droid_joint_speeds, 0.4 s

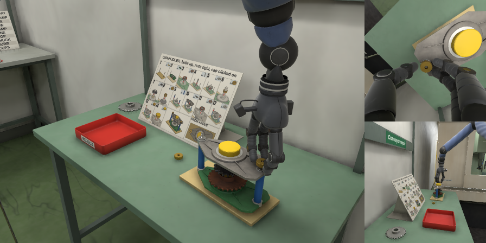R joints 34 132 -80 114 -42 17 71, 154 -872 158, 1 0 -100, 98 22 1, 33, tips 0 -28 177, 15 27 178, -15 27 178. Torso joints 703. Base. Camera -477 -731 562, 90 8 -44, 9 -100 0

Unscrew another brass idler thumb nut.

[0.24, -0.03, -0.01, 0.00, -0.26, -0.06, 1.78, 0.79, 0.000, 0.000, 0.000, 0.000, 0.000, 0.000, 0.000, 0.000, 0.000, 0.000, 0.000, 0.000, 0.000]
